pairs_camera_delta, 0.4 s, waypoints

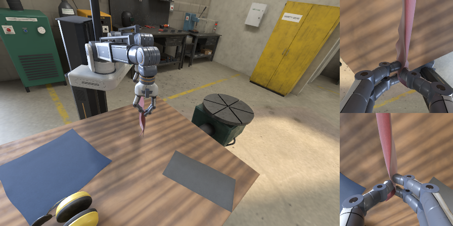R -108 -5 689, -14 80 59, 98 1 21, 0, tips 0 -12 144, 12 2 146, -12 0 146. L -151 -147 875, -15 79 59, -97 -1 -23, 0, tips 0 13 143, 12 0 145, -12 1 144. Camera 609, 14 -79 -60

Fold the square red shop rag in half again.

R: position x=+9 y=+29 z=+24 thumb thumb_x=+0 thumb_y=+24 thumb_z=-13 index index_x=+0 index_y=-18 index_z=-10 middle middle_x=+0 middle_y=-20 middle_z=-12 | L: position x=+9 y=+27 z=+25 thumb thumb_x=+0 thumb_y=-23 thumb_z=-12 index index_x=+0 index_y=+18 index_z=-10 middle middle_x=+0 middle_y=+15 middle_z=-9
